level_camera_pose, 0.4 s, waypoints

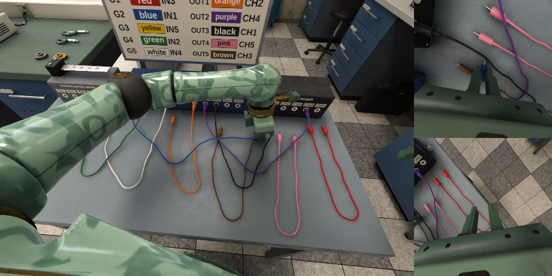R 428 320 185, 18 94 29, 85 0 -53, 23. L 171 449 340, 23 97 0, 0 0 -100, 12. Base. Head 19 53. Camera 473, 0 80 60, 100 0 0
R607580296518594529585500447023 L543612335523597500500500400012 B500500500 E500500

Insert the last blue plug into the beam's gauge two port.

L537588335523597500501500400000
